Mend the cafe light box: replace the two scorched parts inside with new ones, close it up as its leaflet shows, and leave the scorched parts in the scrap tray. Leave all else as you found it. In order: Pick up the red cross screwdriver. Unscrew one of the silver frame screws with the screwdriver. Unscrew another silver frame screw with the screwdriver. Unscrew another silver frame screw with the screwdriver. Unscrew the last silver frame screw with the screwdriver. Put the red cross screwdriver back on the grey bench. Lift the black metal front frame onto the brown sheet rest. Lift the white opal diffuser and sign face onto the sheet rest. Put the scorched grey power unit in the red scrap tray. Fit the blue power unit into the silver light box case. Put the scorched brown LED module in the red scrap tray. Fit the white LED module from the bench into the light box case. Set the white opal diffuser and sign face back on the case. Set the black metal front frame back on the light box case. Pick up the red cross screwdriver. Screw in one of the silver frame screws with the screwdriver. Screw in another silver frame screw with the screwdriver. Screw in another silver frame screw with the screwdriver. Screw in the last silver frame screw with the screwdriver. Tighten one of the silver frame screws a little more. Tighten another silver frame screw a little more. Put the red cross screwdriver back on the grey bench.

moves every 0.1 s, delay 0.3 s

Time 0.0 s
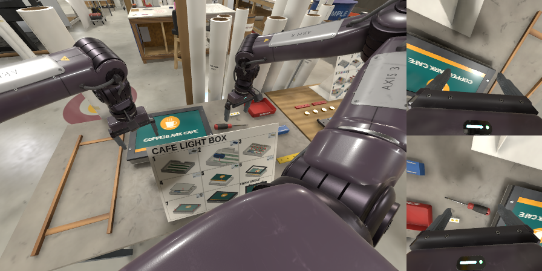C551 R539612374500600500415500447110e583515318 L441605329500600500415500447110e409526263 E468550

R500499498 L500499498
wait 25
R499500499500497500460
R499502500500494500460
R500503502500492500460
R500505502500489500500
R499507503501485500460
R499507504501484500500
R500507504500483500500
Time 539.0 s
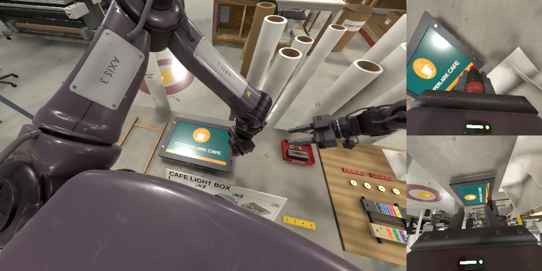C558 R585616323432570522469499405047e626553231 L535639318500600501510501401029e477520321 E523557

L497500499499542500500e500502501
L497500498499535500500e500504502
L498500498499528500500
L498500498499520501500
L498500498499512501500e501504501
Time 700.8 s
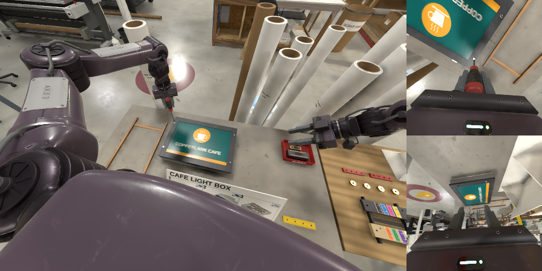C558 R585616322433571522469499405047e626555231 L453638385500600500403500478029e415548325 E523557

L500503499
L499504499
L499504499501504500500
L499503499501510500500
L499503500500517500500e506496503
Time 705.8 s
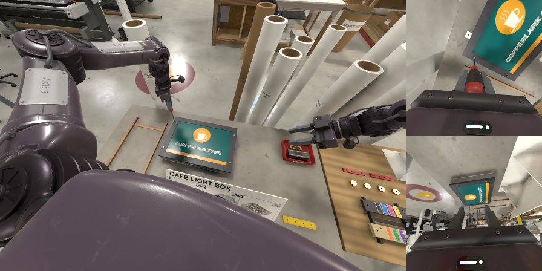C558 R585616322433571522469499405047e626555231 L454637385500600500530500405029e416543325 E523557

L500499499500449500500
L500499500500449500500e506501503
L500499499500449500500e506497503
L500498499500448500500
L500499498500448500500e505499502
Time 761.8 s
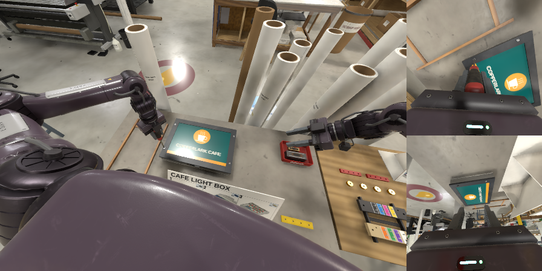C558 R585620323433571522469499405047e626557233 L443645342499600499587502550029e387559301 E523557

L501502499501552498500
L501502499501552498500
L501502500500552498500
L501503500500552499500
L501503499501552499500
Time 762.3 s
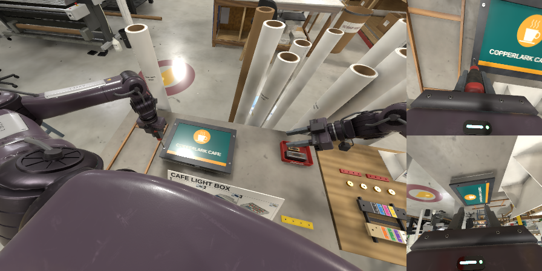C558 R585620323433571522469499405047e626557233 L443645342499600499593501464029e387559300 E523557

L501503498501551498500
L500503499500548498500
L500503499500543499500
L500502499500535499500
L500502499500528499500
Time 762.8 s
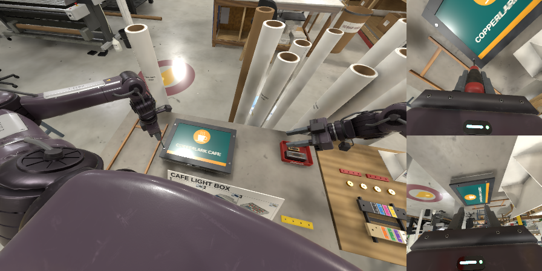C558 R585620323432571522469499405047e626557233 L443645342499600500524500403029e386558300 E523557

L500502499500520499500
L500502499500513499500
L500502499501507499500
hold
hold
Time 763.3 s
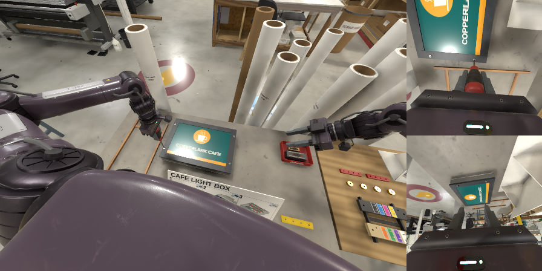C558 R585620323432571522469499405047e626557232 L443645342499600500471499404029e386558299 E523557

hold
L500499500
L500496499
L500492499
L500489499500499500500
L500492499500496500500
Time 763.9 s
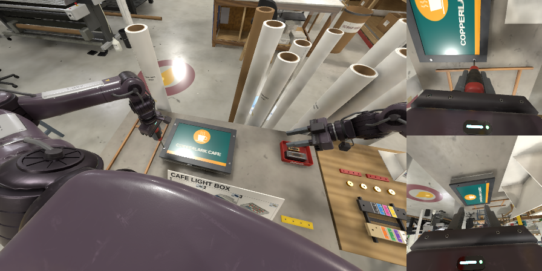C558 R585620323433571522469499405047e626557232 L443645341500600500467500406029e386558299 E523557

L501497499500491500500
L501499499500483500500
L500499499500476500500
L500499499500469500500
L500499498500462500500
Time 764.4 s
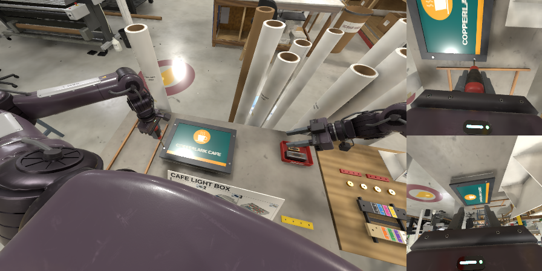C558 R585620323433571522469499405047e626557232 L443642342500600500481500402029e386557299 E523557

L501499498500455500500
L501499498500451500500
L501499499500449500500
L500499499501448500500
L500500499501449500500
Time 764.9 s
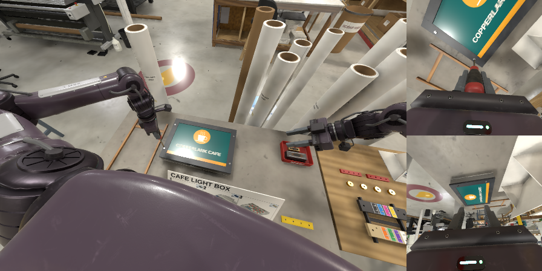C558 R585620323433571522469499405047e626557232 L444642342500600500546500411029e386558299 E523557

L500500499500449500500
L500499500500448500500e503500505
L500499500500448500500
L500499500500449500500
L499499498500449500500
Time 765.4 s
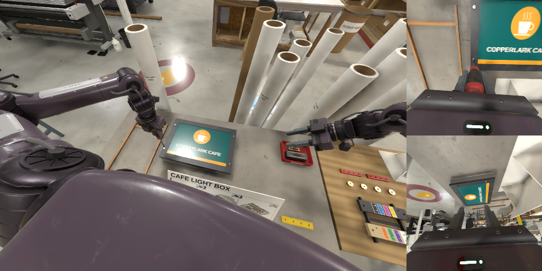C558 R585620323433571522469499405047e626557232 L444642342500600500599500489029e386558299 E523557

L499499499500449500500
L500499499500449500500
L500499499500449500500
L499499499500448500500
L499499498500448500500
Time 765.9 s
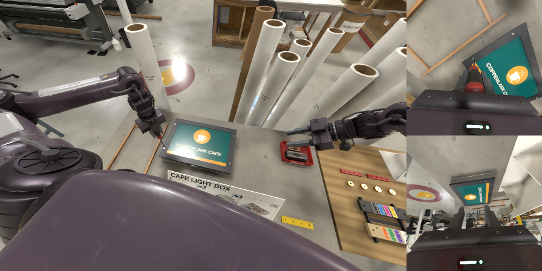C558 R585620323433571522469499405047e626557232 L443641342500600500565500576029e386558299 E523557

L499499498500449500500
L499499499500449500500
L499499499500448500500
L499499498500449500500
L499499498500450500500
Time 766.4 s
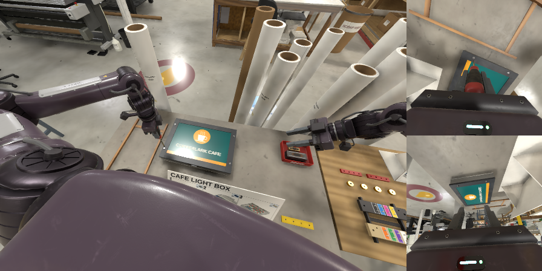C558 R585620323433571522469499405047e626557232 L443641342500600500464500593029e386558299 E523557

L500499498500453500500
L500499498500458500500
L500499498500465500500
L500499499501472500500
L500499499501480500500
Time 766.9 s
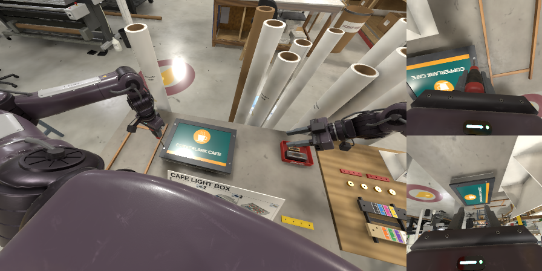C558 R585620323433571522469499405047e626557232 L443641342500600500407500536029e386558298 E523557

L500499498500488500500
L500499498500494500500
hold
hold
L499501498
